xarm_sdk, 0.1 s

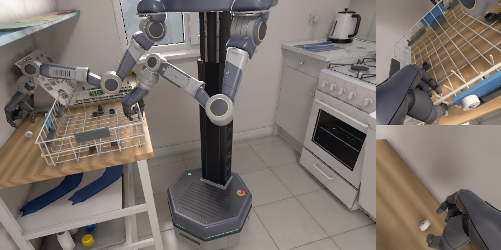R 563 -577 890, -5 0 -100, 89 -46 -4, 28, tips 15 17 124, 15 77 125, 6 44 74, -10 40 66, -21 39 59. L 330 -162 897, 0 0 -100, -76 65 0, 9, tips 15 -30 124, 15 -64 125, 6 -43 75, -10 -40 66, -21 -39 59. Base. Camera 924 474 1328, -73 -47 -50, -51 86 -6
right.set_servo_cartesian([563.4, -577.1, 889.5, -177.6, 1.1, 62.5])
right.set_gripper_position(250)
right.move_thumb(14.9, 17.0, 124.0)
right.move_index(15.5, 76.9, 125.5)
right.move_middle(6.3, 43.6, 74.0)
right.move_ring(-9.6, 40.0, 65.8)
right.move_little(-20.9, 38.9, 59.3)
left.set_servo_cartesian([329.6, -161.5, 896.8, 179.9, -0.1, -130.2])
left.set_gripper_position(81)
left.move_thumb(14.7, -29.7, 123.9)
left.move_index(15.5, -64.2, 125.0)
left.move_middle(6.0, -43.5, 74.7)
left.move_ring(-10.0, -40.5, 66.5)
left.move_little(-21.1, -39.5, 59.5)
base.move(0.0, 0.0, 0.0)

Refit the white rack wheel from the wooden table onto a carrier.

right.set_servo_cartesian([564.1, -578.3, 884.2, -177.0, 2.6, 55.0])
right.set_gripper_position(253)
right.move_thumb(15.1, 16.7, 124.0)
right.move_index(15.5, 77.0, 125.5)
right.move_middle(6.3, 43.9, 74.0)
right.move_ring(-9.7, 40.8, 65.0)
right.move_little(-20.7, 38.9, 59.4)
left.set_servo_cartesian([329.7, -161.6, 896.8, 179.9, -0.1, -130.2])
left.set_gripper_position(79)
left.move_thumb(14.5, -29.7, 123.9)
left.move_index(15.0, -63.8, 124.9)
left.move_middle(5.9, -44.1, 75.3)
left.move_ring(-10.0, -40.6, 66.3)
left.move_little(-20.9, -39.5, 59.5)
base.move(0.1, 0.0, 0.0)
